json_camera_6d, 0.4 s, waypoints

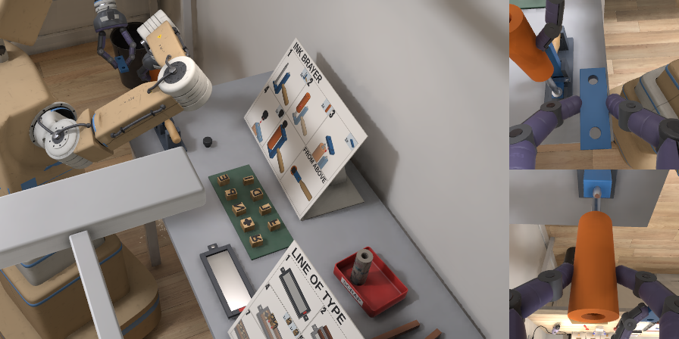R -274 -265 1702, -23 24 94, -92 26 -29, 30, tips 0 -23 145, 0 23 146. L -379 -304 1725, 25 96 9, -92 27 -29, 17, tips 0 17 145, 0 -16 146. Base. Camera 1266, 4 -67 -74
{"right": {"position": [-0.274, -0.265, 1.702], "rotation": [0.320, 0.934, -0.161, -0.920, 0.265, -0.289], "gripper": 0.030, "thumb": [0.000, -0.023, 0.145], "index": [0.000, 0.023, 0.146]}, "left": {"position": [-0.379, -0.304, 1.725], "rotation": [0.303, 0.010, -0.953, -0.920, 0.266, -0.290], "gripper": 0.017, "thumb": [0.000, 0.017, 0.145], "index": [0.000, -0.016, 0.146]}, "base": [0.000, 0.000, 0.000]}

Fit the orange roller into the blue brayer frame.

{"right": {"position": [-0.275, -0.233, 1.738], "rotation": [0.320, 0.934, -0.161, -0.920, 0.265, -0.289], "gripper": 0.016, "thumb": [0.000, 0.003, 0.134], "index": [0.000, -0.014, 0.127]}, "left": {"position": [-0.379, -0.304, 1.725], "rotation": [0.304, 0.010, -0.953, -0.919, 0.265, -0.290], "gripper": 0.002, "thumb": [0.000, -0.009, 0.133], "index": [0.000, 0.021, 0.124]}, "base": [0.000, 0.000, 0.000]}
